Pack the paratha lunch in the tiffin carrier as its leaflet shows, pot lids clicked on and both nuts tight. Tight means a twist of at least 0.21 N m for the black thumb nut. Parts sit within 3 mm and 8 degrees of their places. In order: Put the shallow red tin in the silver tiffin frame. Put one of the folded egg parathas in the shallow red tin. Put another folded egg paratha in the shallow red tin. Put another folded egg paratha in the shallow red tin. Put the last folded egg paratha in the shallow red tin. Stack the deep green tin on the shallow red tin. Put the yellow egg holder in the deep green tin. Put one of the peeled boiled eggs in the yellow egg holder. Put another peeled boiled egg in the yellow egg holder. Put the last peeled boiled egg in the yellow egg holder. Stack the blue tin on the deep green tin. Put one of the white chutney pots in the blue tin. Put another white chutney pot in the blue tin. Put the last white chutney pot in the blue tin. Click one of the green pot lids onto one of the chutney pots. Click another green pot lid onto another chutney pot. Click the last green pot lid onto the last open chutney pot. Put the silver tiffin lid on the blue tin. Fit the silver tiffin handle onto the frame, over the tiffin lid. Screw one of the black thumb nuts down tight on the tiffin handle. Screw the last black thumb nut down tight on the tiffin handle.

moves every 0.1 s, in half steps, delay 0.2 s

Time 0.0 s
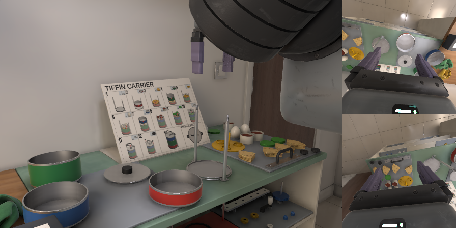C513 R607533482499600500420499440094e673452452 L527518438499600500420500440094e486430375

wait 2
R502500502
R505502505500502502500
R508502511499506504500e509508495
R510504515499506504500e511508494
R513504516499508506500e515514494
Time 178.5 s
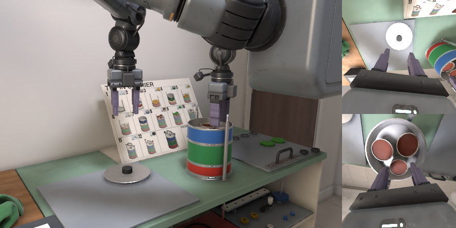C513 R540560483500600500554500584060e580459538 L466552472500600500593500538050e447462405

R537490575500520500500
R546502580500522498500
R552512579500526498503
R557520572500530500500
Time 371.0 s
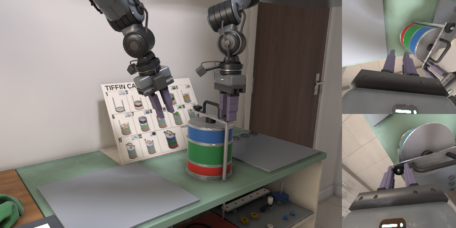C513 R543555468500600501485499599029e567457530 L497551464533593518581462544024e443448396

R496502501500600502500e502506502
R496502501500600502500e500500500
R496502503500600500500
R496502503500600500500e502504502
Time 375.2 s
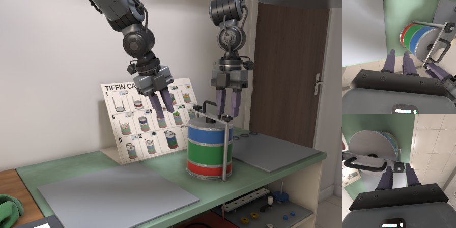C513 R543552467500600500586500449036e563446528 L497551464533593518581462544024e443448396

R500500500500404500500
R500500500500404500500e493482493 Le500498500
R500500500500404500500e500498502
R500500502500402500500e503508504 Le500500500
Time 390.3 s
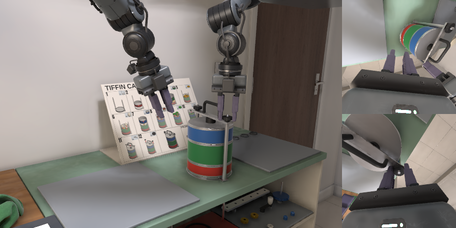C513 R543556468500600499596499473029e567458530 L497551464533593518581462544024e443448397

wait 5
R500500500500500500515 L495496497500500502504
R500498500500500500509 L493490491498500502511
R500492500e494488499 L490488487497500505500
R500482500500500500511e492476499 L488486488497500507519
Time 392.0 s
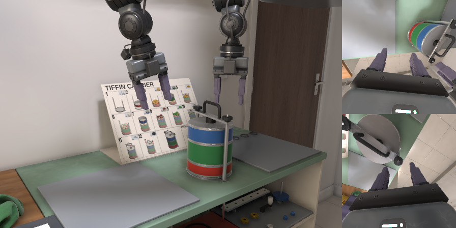C513 R544541464500600499596500472063e562440528 L489540455522597512585474546069e443440388

R506462473e485464478 L487480482497500507500
R505466479500500500504e489474481 L490484485497500507503
R504476485e492478485 L493490491
R502484488e494478489 L495492491498500502500
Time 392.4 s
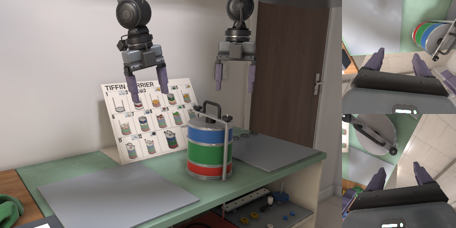C513 R545531458500600500596500472080e559432523 L486535451517598509586480547080e444438385

R501490494e499486494 L497494494
Re500494498
hold
hold
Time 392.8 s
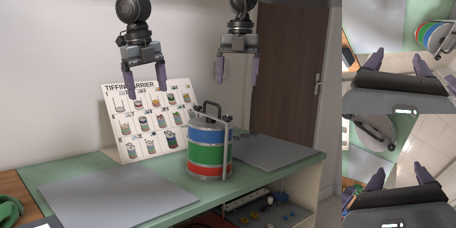C513 R546528456500600500596500472080e558429522 L485534450516598509586482547080e444438383

hold
hold
hold
hold
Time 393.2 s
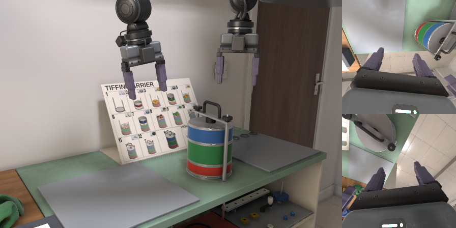C513 R546528456500600500596500472080e558429522 L485534450516598508586482547080e444438383

hold
hold
hold
hold
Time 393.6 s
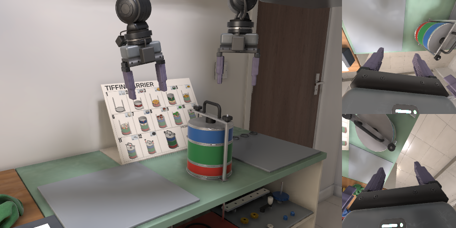C513 R546528456500600500596500472080e558429522 L485534450516598509586482547080e444438383

hold
hold
hold
hold
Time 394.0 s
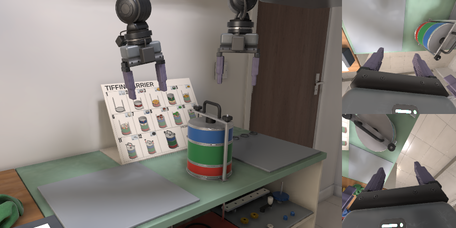C513 R546528456500600500596500472080e558429522 L485534450516598509586482547080e444438383

done
